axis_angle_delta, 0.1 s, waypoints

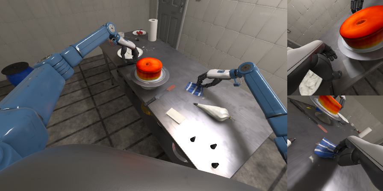R 872 -299 27, 7 12 -99, 47 87 14, 11, tips 24 85 166, 30 121 179, 6 113 178, -18 113 173, -39 117 155. L 948 332 132, 0 0 -100, -61 79 0, 60, tips 21 -26 177, 30 -107 178, 6 -107 178, -18 -108 172, -39 -110 155. Camera 137 19 652, 65 16 -75, 23 -97 0

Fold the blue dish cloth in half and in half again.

right position: 0.0 0.0 0.0; rotation: -0.86 0.51 -0.01 4.3; gripper: 0.8; thumb: 0.0 0.0 0.0; index: 0.0 -0.7 -0.1; middle: 0.0 0.0 0.0; ring: 0.0 0.0 0.0; little: 0.1 -0.1 0.0
left position: -0.1 0.0 0.1; gripper: 6.0; thumb: 0.0 0.0 0.0; index: 0.0 0.0 0.0; middle: 0.0 0.0 0.0; little: 0.0 0.0 0.0
